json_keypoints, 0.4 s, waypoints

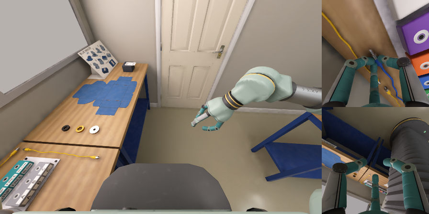R 381 -167 239, 11 39 -91, -99 10 -8, 45, tips 0 -31 146, 26 15 147, -27 15 147. L -1 817 17, 0 5 -100, -6 -100 -5, 6, tips 0 15 144, 5 -8 142, -5 -8 142. Base. Head 0 46. Camera 104 2 624, 69 0 -72, 0 -100 0
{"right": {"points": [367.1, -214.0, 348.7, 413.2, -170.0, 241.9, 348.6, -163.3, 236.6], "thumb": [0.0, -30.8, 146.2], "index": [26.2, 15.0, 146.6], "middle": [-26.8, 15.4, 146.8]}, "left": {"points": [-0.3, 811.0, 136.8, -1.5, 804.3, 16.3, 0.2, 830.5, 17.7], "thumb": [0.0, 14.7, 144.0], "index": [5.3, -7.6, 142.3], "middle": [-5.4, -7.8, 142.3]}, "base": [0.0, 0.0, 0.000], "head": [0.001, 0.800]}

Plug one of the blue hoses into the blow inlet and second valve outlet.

{"right": {"points": [367.0, -214.0, 348.7, 413.2, -170.1, 241.9, 348.3, -163.4, 236.7], "thumb": [0.0, -31.1, 145.6], "index": [26.8, 15.5, 146.0], "middle": [-26.3, 15.7, 146.0]}, "left": {"points": [-0.6, 804.2, 137.9, -1.7, 794.3, 18.0, -0.4, 814.2, 17.9], "thumb": [0.0, 15.8, 144.0], "index": [6.3, -7.6, 142.3], "middle": [-6.4, -7.8, 142.4]}}
